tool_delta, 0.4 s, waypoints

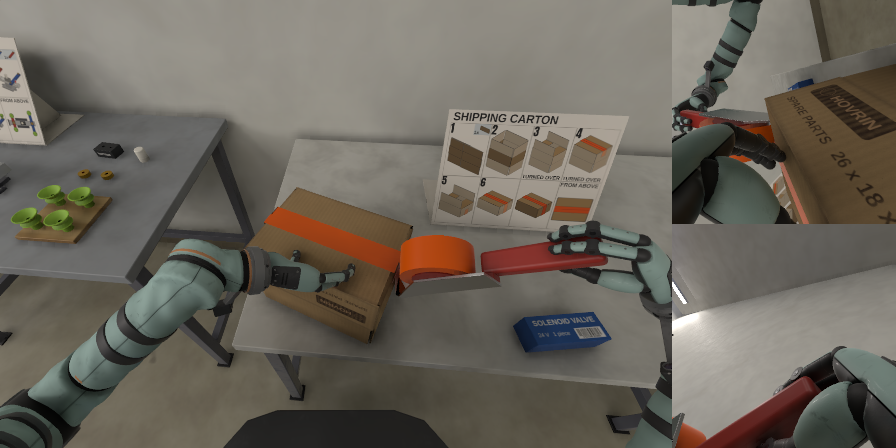R 269 287 198, -82 31 48, -28 -95 13, 19, tips 9 18 105, 19 47 103, 4 53 106. L -24 417 264, 37 57 74, -91 5 41, 81, tips 13 11 103, 18 -85 105, 4 -89 105. Base. Head 0 45. Camera 620, 0 76 64, 100 0 0

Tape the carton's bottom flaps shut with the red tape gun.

R500504496507502500485t515537485i498481490m500492497 L504502505499500500491t513489503i504511503m499500500 B500500500
